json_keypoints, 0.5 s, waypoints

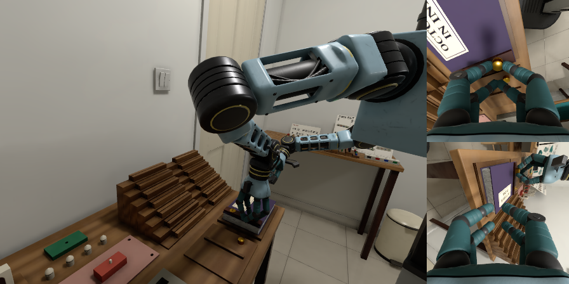R 407 32 90, -25 85 -47, -13 45 88, 12, tips 18 -14 131, 19 14 131, -19 14 131, -19 -14 131. L 268 259 64, 0 8 -100, -100 -3 0, 12, tips 19 13 130, 19 -15 131, -19 -5 130, -19 5 130. Base. Camera -101 684 454, 78 -56 -28, -56 -83 8
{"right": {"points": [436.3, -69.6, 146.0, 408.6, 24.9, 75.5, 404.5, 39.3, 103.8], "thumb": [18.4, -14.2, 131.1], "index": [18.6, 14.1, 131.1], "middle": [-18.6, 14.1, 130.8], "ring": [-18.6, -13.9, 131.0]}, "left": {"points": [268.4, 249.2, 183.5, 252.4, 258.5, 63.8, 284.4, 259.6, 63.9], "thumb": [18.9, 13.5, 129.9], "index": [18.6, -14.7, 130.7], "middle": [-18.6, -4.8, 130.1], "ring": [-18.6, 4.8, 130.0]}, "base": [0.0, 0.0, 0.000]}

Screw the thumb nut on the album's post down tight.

{"right": {"points": [436.1, -69.4, 146.0, 408.5, 25.0, 75.3, 404.4, 39.6, 103.9], "thumb": [18.4, -14.1, 131.2], "index": [18.6, 14.4, 131.2], "middle": [-18.6, 14.5, 130.9], "ring": [-18.6, -14.3, 131.1]}, "left": {"points": [273.5, 249.3, 183.8, 267.8, 261.6, 64.2, 286.5, 254.6, 64.2], "thumb": [18.8, -16.8, 111.4], "index": [18.6, 29.7, 96.0], "middle": [-18.6, 34.6, 93.6], "ring": [-18.6, -34.5, 93.5]}}
